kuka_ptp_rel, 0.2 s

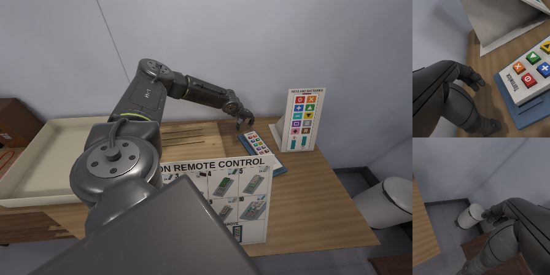R joints 122 49 -98 114 82 -81 66, 505 -160 380, 0 0 -100, 100 0 0, 81, tips 13 -10 103, 18 89 104, 3 89 105, -11 90 102, -24 88 86. L joints 82 64 -113 82 76 -23 21, 577 390 42, 3 0 -100, -98 17 -3, 56, tips 13 -5 105, 20 -74 105, 5 -74 105, -8 -34 55, -18 -33 50. Torso joints 694. Base. Head 53 49. Camera 101 63 601, 39 52 -76, 80 -61 0

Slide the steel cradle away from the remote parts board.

L: PTP_REL {A1 -0.49, A2 -0.39, A3 -0.01, A4 -0.61, A5 0.11, A6 0.47, A7 -0.11}
L: GRIP(56.1)
